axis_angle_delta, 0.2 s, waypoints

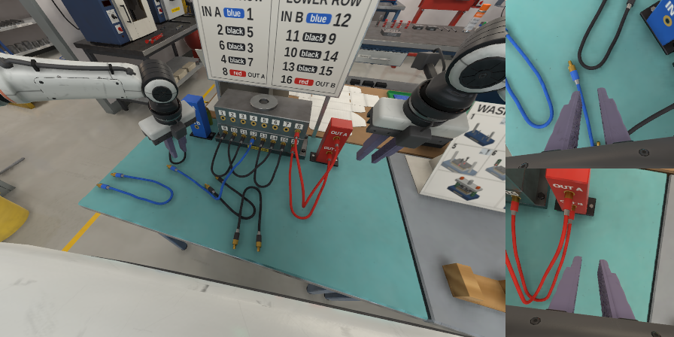R 483 -228 1048, 29 -3 -96, -11 -99 0, 25. L 486 324 965, 15 26 -95, 87 -50 0, 25. Base. Head 10 52. Camera 144 13 1368, 61 11 -79, 17 -98 0

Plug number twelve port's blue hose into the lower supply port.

right position: 0.0 0.0 0.0
left position: -0.7 2.3 -1.9; rotation: 0.00 0.00 1.00 7.5
head: 0.0 -0.1
